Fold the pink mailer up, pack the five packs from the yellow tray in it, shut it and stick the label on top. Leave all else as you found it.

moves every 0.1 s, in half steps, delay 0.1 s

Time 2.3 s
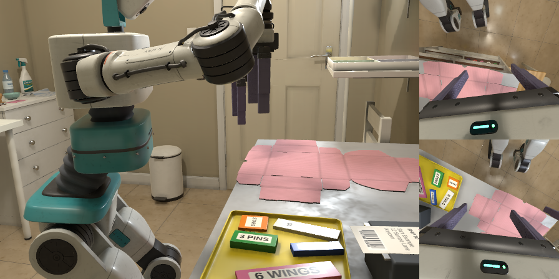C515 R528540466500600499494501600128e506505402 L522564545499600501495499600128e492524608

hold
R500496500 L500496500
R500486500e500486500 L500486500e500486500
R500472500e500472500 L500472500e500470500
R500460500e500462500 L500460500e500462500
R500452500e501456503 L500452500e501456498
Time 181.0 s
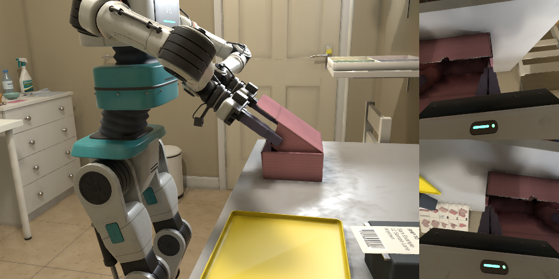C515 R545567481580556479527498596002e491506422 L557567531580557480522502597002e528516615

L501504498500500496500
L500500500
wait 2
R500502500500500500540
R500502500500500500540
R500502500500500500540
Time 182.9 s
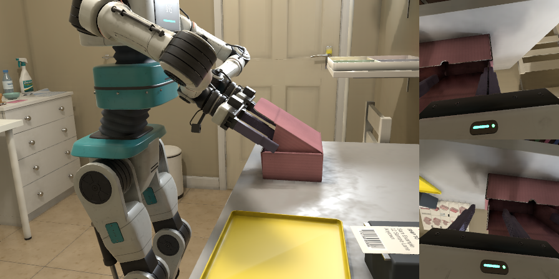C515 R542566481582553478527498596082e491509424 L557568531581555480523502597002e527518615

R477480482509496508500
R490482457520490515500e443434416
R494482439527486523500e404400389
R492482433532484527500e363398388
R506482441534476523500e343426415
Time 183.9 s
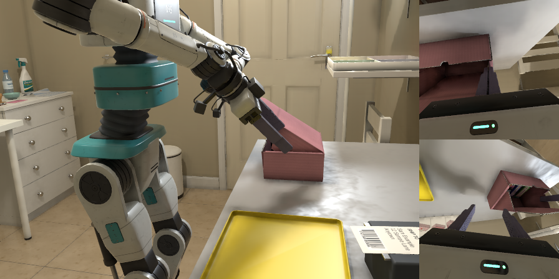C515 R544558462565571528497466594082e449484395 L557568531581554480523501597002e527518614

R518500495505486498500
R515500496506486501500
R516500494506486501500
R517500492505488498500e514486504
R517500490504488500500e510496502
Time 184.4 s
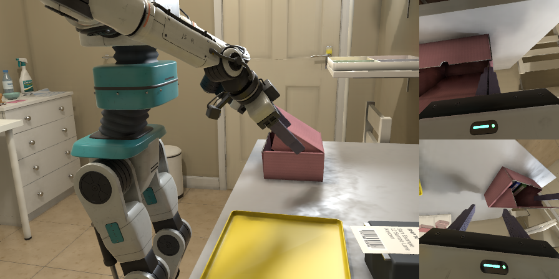C515 R549558461561568541483460590082e452479395 L557568531582554480523501597002e527518614

R521502492504484500500e514516504
R528500497509478500500e512538503 Le499504502
R530500500513474499500
R532496501514472497500
R533498504514472497500
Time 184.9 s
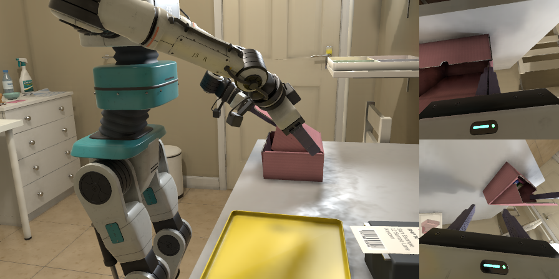C515 R557558459551563558466453581082e457488397 L557568531581554480523501597002e527519614

R545500528516470503500
R555504559519466506500e598566556
R554514587518466508500e604578576
R541528601516474509500e594572584 L500500500498500499500
R527532599509484504500
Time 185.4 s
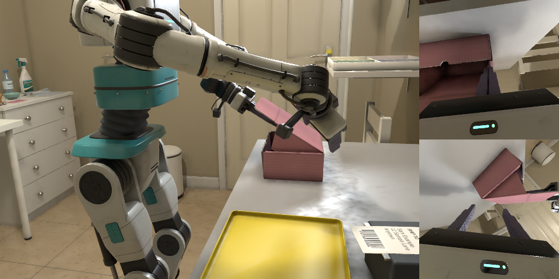C515 R568559470529554579447440560082e477502408 L557568531581555480523501597002e527518614

R509536585504494502500
R499532556
R495522526
R495512507
hold
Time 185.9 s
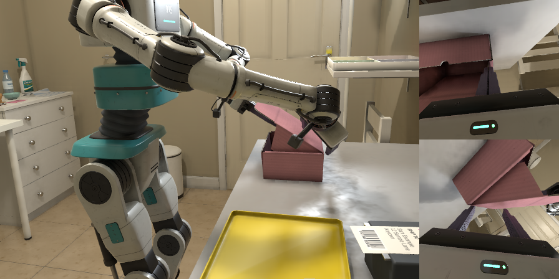C515 R571567490522550584445436553082e486511420 L557568531582554480523502597002e527519614

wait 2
L500500500498500499540
L500500500498500499540
L502500501500500500540
L502500501500500500540
L501500498498500499540
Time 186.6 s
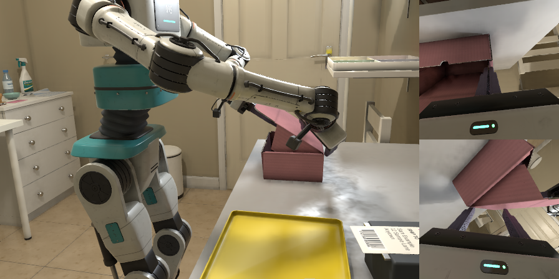C515 R571567490522550583445436553082e485511419 L557568531581555480523502597014e526519615

L498500499498500499535
L500500500500500500500
hold
L498498499
L488494502e503496497
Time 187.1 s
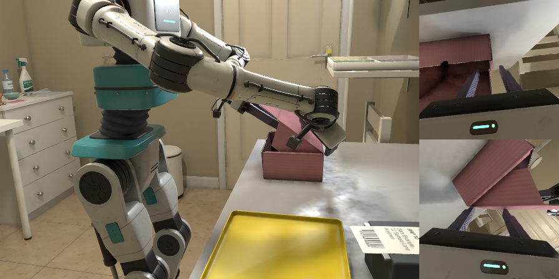C515 R571567489522550583445436553082e485511419 L557568531582554480522502597060e526519615

L476486505501500503500
L460480502503502508500
L441474501506502516500
L418466499510502526500e514498467
L406460496513502536500e518498449
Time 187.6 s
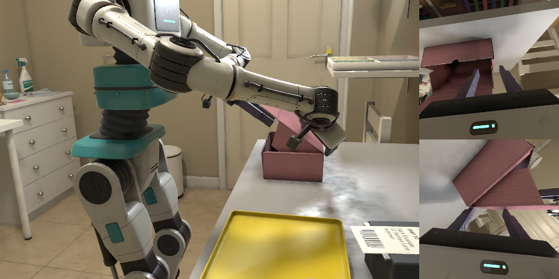C515 R571567490522550584445436553082e485511419 L546563531576562481524501597060e527518613

L418462482516502548500e520500434
L436468468518502558500e519496425
L446468453520500565500e523482416
L452466444519500572500e530452421
L465464441518500573500e535420434
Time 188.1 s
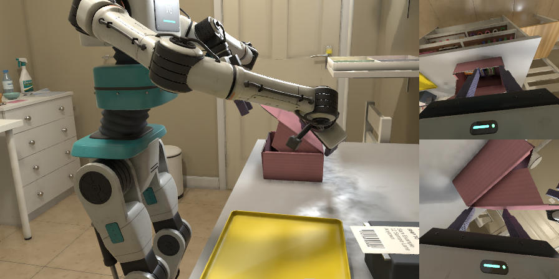C515 R571567490522550583445436553082e485511419 L526553523535593493526498597060e532516595

L478464440518500573500e531408444
L493464440516498568500e520418443
L506466441514498563500e509432439
L510468446513498556500e500442430
L511468450512500549500e490454424
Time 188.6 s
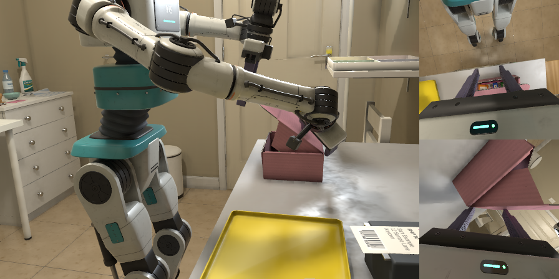C515 R571567489522550583445436553082e485511419 L523543508471595510526498596060e539495577

L509474460507500538500e486466433
L506486476505498524500e488478458
L504494491502498512500e495488482
L502498496
hold
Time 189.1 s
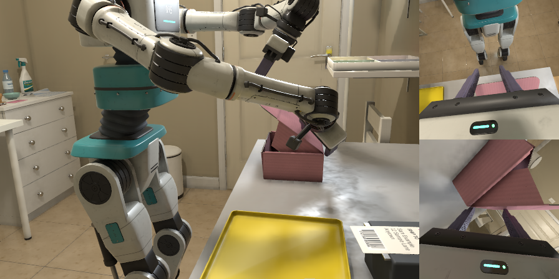C515 R571568490522550583445436553082e485511419 L525538500447584515526499596060e536487562

hold
hold
L512512498e499496493
L519524495e497490488
L512534497500500496500
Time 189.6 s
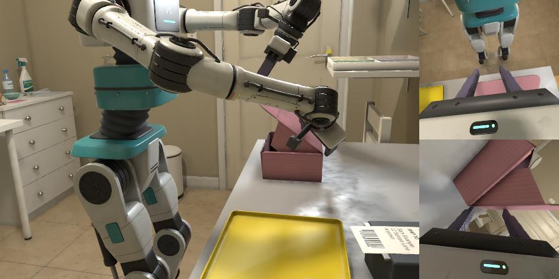C515 R571567490522550583445436553082e485511419 L526540500448584515526499597060e536486562

L499540502499500493500
L491546505498500490500
L492552503496500485500
L497560501492500477500
L508568497492500468500
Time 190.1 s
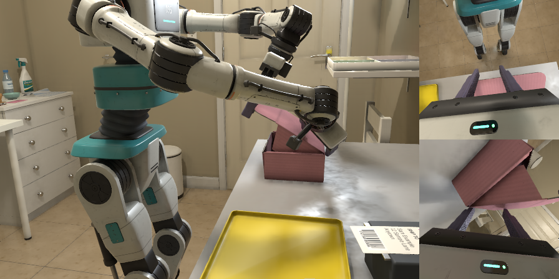C515 R571567489523551583445436554083e485511419 L525552500456589513527499596060e537489564

L525570493491498461500
L542568490489498460500e505502519
L553558488490498463500e503496508
L544540489492498473500
L512504497498498495500
